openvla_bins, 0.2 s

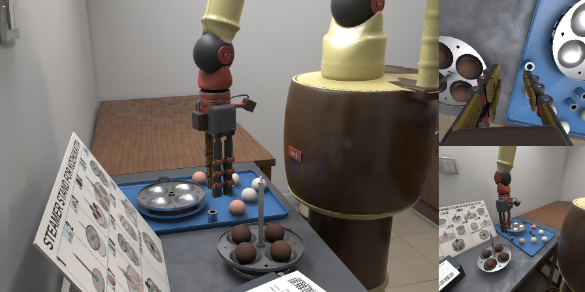R -5 81 934, 2 95 30, -48 -26 84, 37. Camera 490, -2 -95 -31

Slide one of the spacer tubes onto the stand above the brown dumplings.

122 142 153 128 119 125 71
